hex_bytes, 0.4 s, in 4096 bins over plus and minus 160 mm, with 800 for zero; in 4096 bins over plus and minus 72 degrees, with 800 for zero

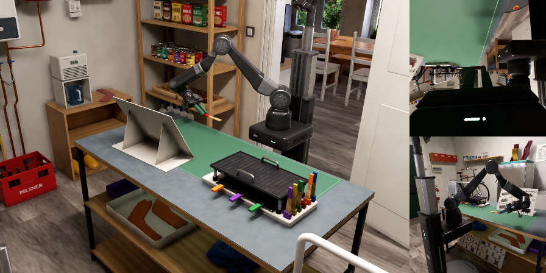R 0 774 2096, 63 51 -59, 66 4 75, 15. Base. Camera 875, 0 40 92, 100 -1 0

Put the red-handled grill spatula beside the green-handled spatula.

3A36089F78388E36AFFFF800800800
